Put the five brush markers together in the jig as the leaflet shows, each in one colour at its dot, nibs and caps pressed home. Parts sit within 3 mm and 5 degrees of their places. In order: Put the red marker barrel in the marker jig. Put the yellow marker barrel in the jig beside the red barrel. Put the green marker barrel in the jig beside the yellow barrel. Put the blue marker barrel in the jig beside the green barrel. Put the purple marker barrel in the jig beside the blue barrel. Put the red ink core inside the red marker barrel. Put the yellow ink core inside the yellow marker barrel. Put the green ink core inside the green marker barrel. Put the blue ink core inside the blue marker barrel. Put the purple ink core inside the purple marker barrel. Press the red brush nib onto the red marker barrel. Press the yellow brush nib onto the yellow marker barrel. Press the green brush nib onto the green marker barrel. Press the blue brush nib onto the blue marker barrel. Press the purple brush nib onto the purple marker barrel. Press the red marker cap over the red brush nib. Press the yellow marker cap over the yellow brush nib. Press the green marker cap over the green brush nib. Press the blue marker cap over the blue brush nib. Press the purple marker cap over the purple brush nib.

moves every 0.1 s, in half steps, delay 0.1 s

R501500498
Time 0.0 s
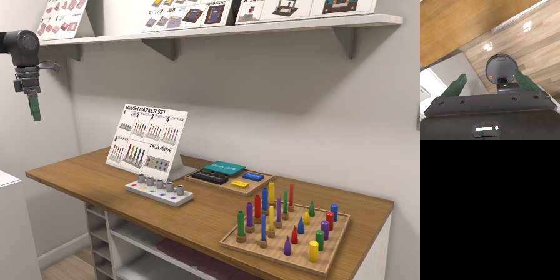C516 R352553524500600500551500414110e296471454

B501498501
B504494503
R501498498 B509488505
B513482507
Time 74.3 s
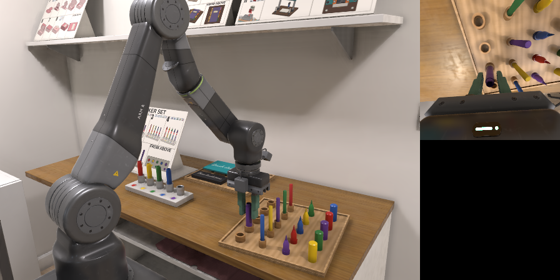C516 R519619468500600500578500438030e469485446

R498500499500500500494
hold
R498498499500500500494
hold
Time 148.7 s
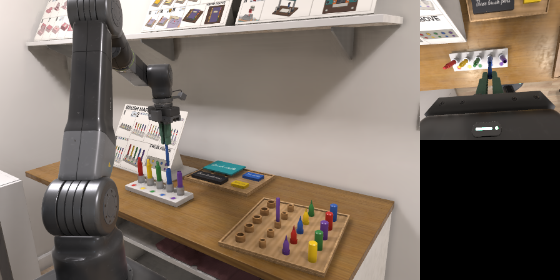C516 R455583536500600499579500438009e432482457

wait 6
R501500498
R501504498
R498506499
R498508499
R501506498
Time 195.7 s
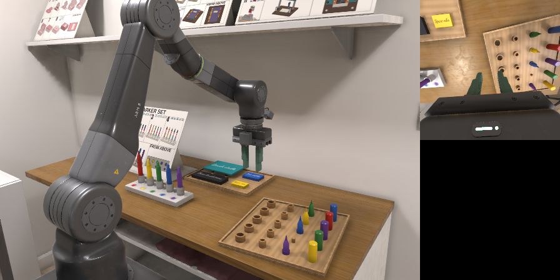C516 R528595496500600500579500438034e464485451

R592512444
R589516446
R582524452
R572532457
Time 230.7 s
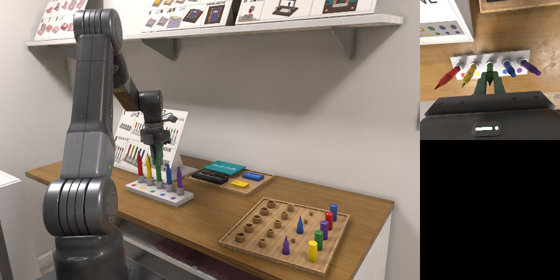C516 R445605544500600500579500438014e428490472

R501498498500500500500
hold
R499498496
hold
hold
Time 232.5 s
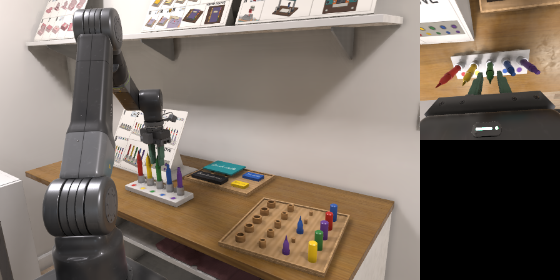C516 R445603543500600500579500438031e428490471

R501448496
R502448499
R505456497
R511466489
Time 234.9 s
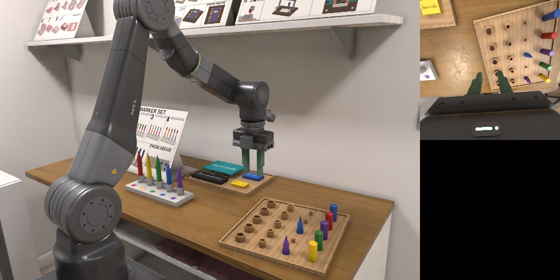C516 R527595484500600500579500438034e462482444

R586520436
R580530441
R570538447
R555544457
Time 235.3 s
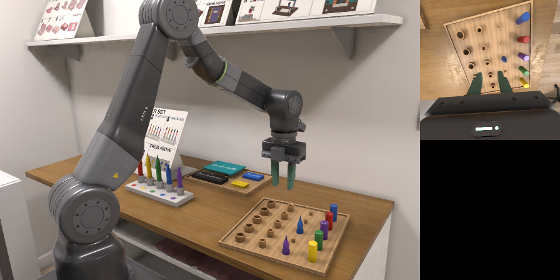C516 R546600470500600500579500438034e474486442

R540546465
R529550477
R517556484
R506558491
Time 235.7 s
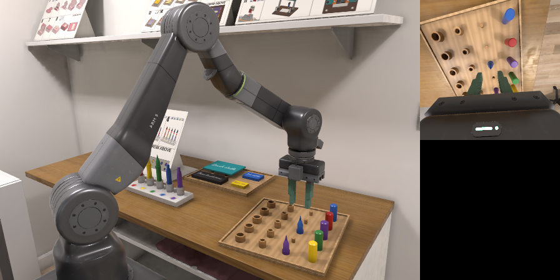C516 R554612464500600500579500438034e485493443

R501554496
R498542499
R496530499
R496514499
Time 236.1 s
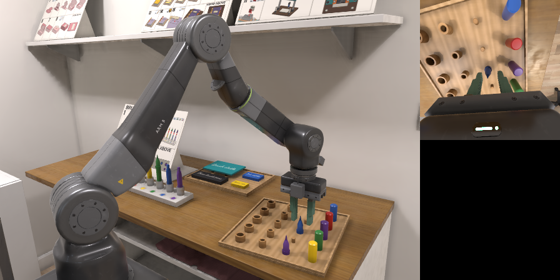C516 R555623463500600500579500438034e491498445

hold
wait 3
R498498501
R495498503
R495498503
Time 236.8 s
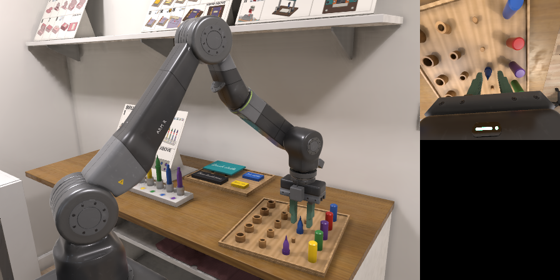C516 R555624463500600500579500438034e492499446

R498498501
hold
hold
R498504501
R497512503
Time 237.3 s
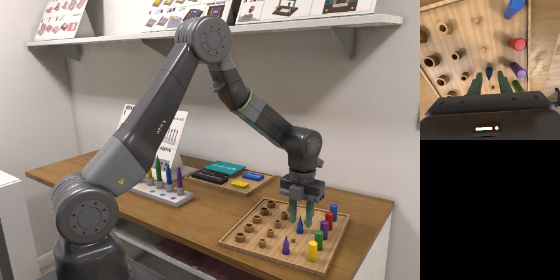C516 R555624464500600500579500438034e492499446

R496514501
R496514499
R496510499
R498508501
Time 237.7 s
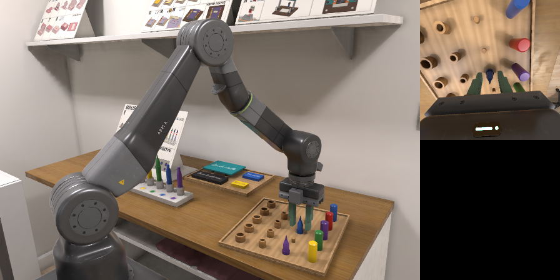C516 R554627464500600500579500438034e493501447

hold
hold
hold
hold
hold
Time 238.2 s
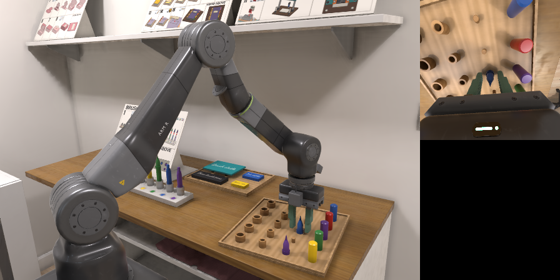C516 R554628464500600500579500438034e494501448

R498498499500500500466
hold
hold
hold
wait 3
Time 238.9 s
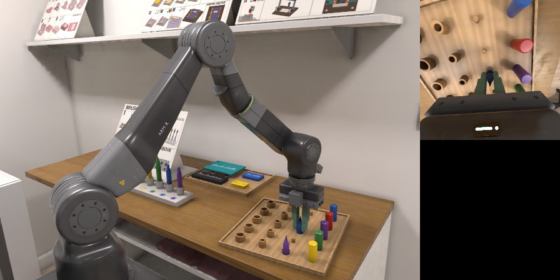C516 R554628464500600500579500438014e494501448

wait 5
R498488499
R498476499
R496460501
R494448500
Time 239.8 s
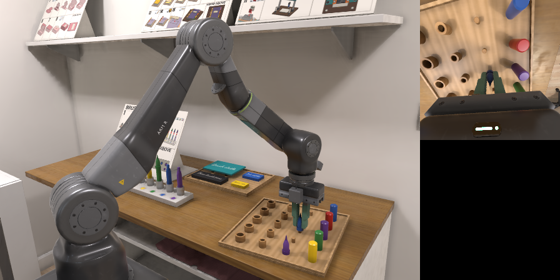C516 R554625464500600500579500438014e492500447

R491434504
R487424509
R474424518
R464430525
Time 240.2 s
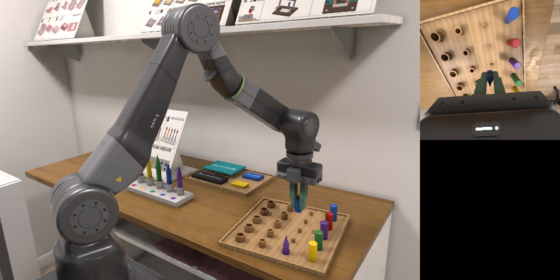C516 R552610466500600500579500438014e485493444

R452438533
R441446540
R429452547
R419460553
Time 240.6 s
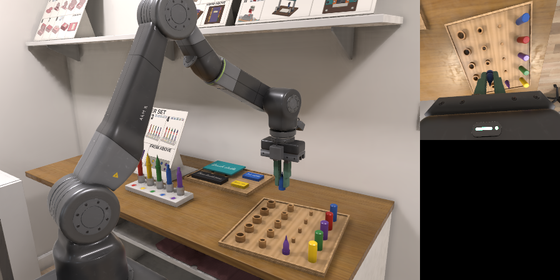C516 R541597474500600499579499438014e473486442

R414470557
R415480562
R412486563
R410490563
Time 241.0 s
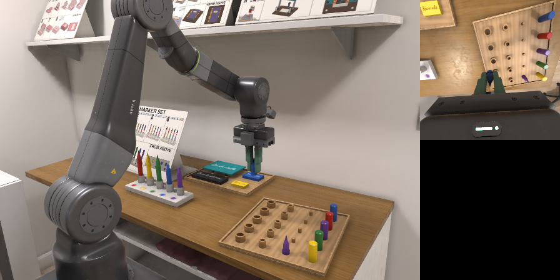C516 R523591487501600499579499438014e461481443

R411492561
R411496561
R413498561
R412496565
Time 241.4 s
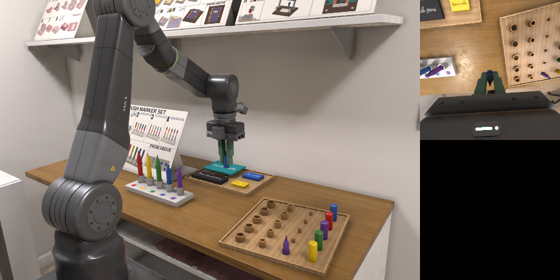C516 R503590501500600499579499438014e451479445

R412494565
R410492565
R411492561
R415494560
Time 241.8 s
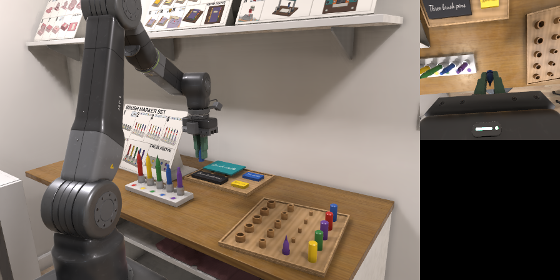C516 R483589515501600499579499438014e443479450

R419496563
R421500561
R430504553
R438506543
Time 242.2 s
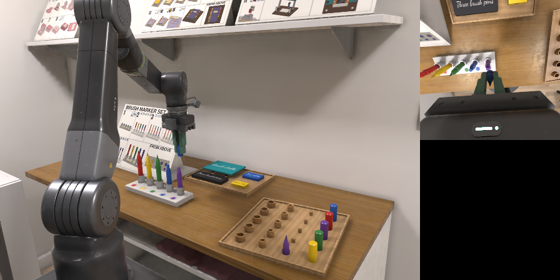C516 R466589529501600499579499438014e437481456

R450512532
R463516523
R478520511
R491518504
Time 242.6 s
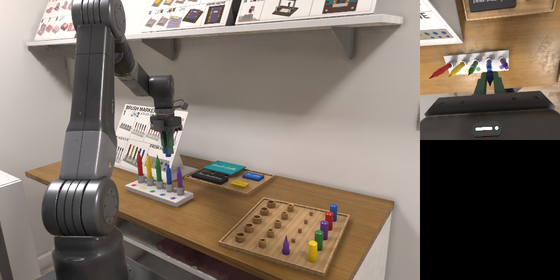C516 R455592536500600499579499438014e433484461

R498510499
hold
hold
hold
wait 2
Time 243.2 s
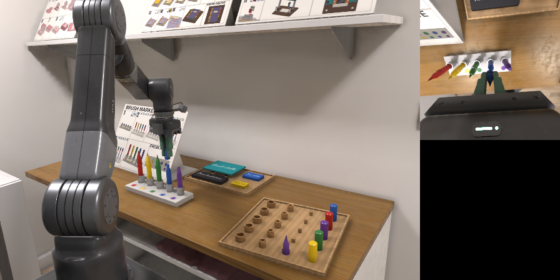C516 R455594537500600500579500438014e432485463

R502498494
hold
hold
hold
R501504496
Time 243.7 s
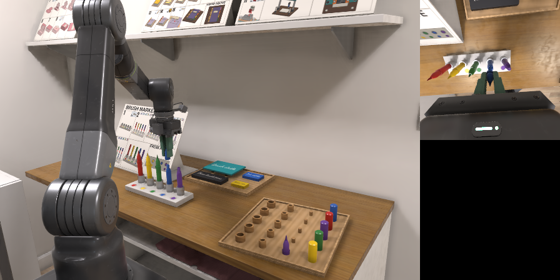C516 R455594536500600500579500438014e432485463

R500510494
R500512494
R500510494
R499508496
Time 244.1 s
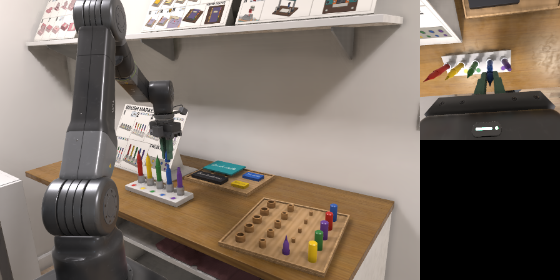C516 R455597536500600499579500438014e432485463

R501506498
R501502498
hold
hold
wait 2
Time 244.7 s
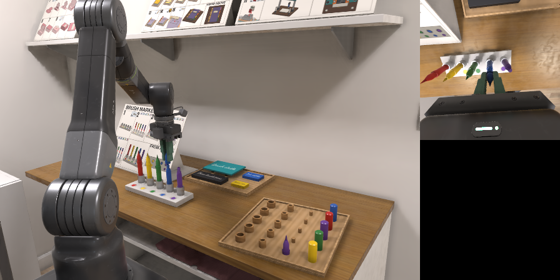C516 R455598535500600500579500438014e432485464

hold
R499500496
R499502496
R499504498
R501504498
R501504498
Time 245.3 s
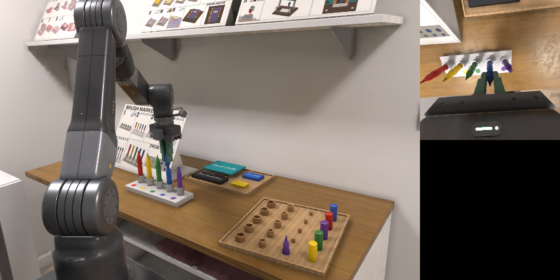C516 R455599535500600500579500438014e432485464

R501504496
R499504496
R501504498
R501506498
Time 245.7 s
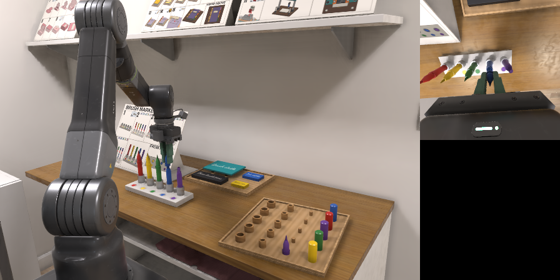C516 R455600535500600499579500438014e432486465

R501506498
R499506498
R499506498
R501506498
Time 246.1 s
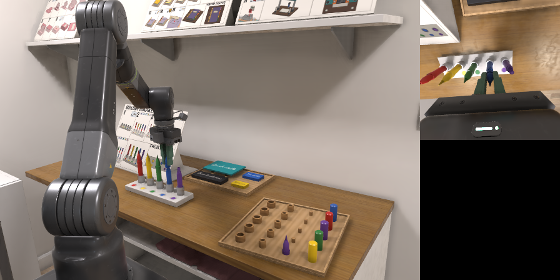C516 R455602535500600500579500438014e432486466

R501506496
R501504496
R501502498
R499502498
